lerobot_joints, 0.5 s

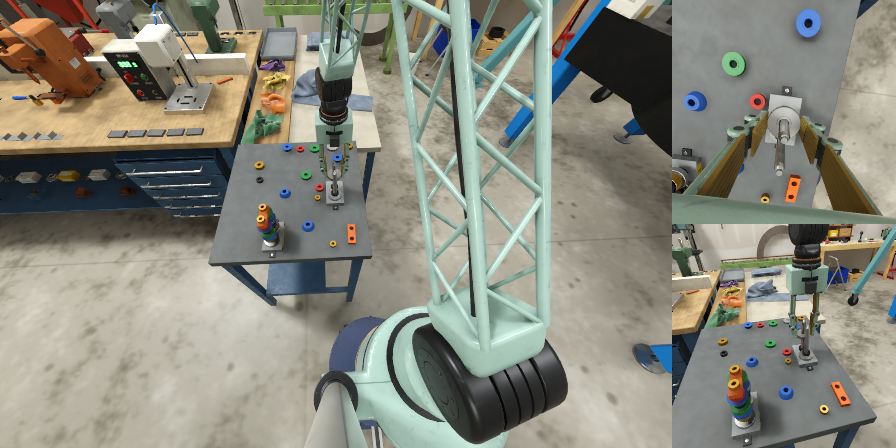R joints -15 41 115 0 25 15, 698 180 124, -1 0 -100, 0 -100 0, 57. Torso joints 260. Camera 48 206 793, 51 -3 -86, -5 -100 0
{"j1.pos": -15.1, "j2.pos": 40.6, "j3.pos": 114.8, "j4.pos": 0.1, "j5.pos": 24.9, "j6.pos": 15.0, "grip.pos": 32, "t1.pos": 259.8}

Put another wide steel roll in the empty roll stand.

{"j1.pos": -15.0, "j2.pos": 45.2, "j3.pos": 115.5, "j4.pos": 0.4, "j5.pos": 19.3, "j6.pos": 14.7, "grip.pos": 27, "t1.pos": 259.9}
